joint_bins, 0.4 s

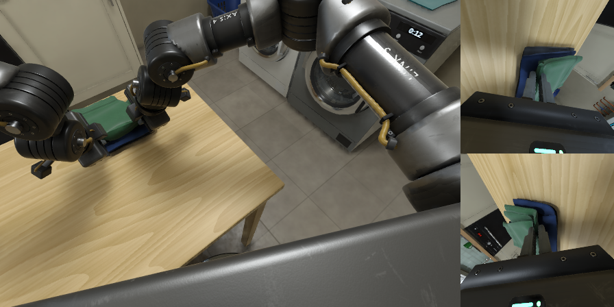R joints 97 -4 -109 89 -45 -20 59, 567 139 59, 41 43 -80, -73 -37 -57, 7. L joints 110 25 -129 132 -69 -40 129, 514 244 60, 59 9 -80, 73 37 57, 8. Torso joints 630. Base. Head -12 58. Camera 118 -14 531, 52 -11 -85, -21 -98 0

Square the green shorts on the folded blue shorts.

126 133 126 142 135 108 128 15 128 109 115 136 115 111 163 14 128 128 128 128 128 128
